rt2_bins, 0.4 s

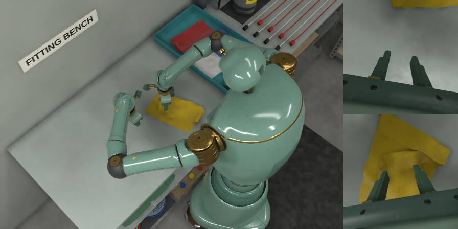R 495 48 804, -1 0 -100, 79 -61 -1, 49. L 514 234 853, 0 -17 -99, -100 1 -1, 40. Base. Camera -161 704 2330, 34 -36 -87, -72 -69 1

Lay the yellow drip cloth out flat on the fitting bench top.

0 129 128 124 129 127 151 142 128 128 128 128 128 128 163 128 128 128
